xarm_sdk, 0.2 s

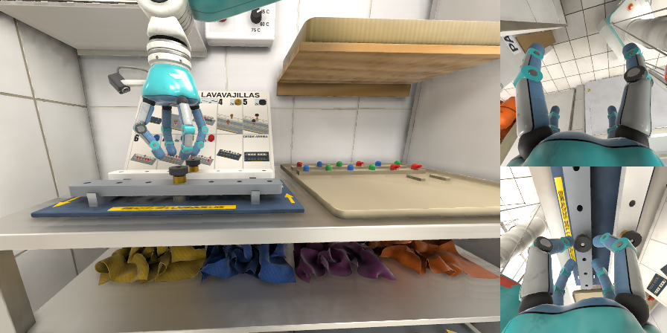R 461 -111 100, 2 1 -100, 15 -99 0, 41, tips 0 -27 123, 27 0 123, 0 27 123, -27 0 123. L 295 340 127, -1 0 -100, 0 -100 0, 126, tips 0 73 123, 73 0 123, 0 -73 123, -73 0 123. Base. Head -34 12. Camera 155 -52 131, 81 -55 -20, -56 -83 0
right.set_servo_cartesian([461.1, -110.6, 99.7, -179.8, -1.1, 8.6])
right.set_gripper_position(274)
right.move_thumb(0.0, -26.9, 123.1)
right.move_index(26.9, 0.0, 123.4)
right.move_middle(0.0, 27.2, 123.1)
right.move_ring(-27.2, 0.0, 122.9)
left.set_servo_cartesian([295.4, 340.5, 127.0, 180.0, 0.3, 0.0])
left.set_gripper_position(850)
left.move_thumb(0.0, 72.7, 123.1)
left.move_index(72.8, 0.0, 123.1)
left.move_middle(0.0, -72.8, 123.1)
left.move_ring(-72.8, 0.0, 123.1)
base.move(0.0, 0.0, 0.0)
head.move(-34.3, 11.6)

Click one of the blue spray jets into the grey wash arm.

right.set_servo_cartesian([467.7, -124.1, 115.9, -181.7, -2.7, 21.6])
right.set_gripper_position(228)
right.move_thumb(0.0, -23.9, 123.0)
right.move_index(23.9, 0.0, 123.4)
right.move_middle(0.0, 24.2, 123.1)
right.move_ring(-25.2, 0.0, 122.9)
left.set_servo_cartesian([295.6, 340.4, 127.2, 180.0, 0.3, 0.0])
base.move(-0.2, 0.0, 0.0)
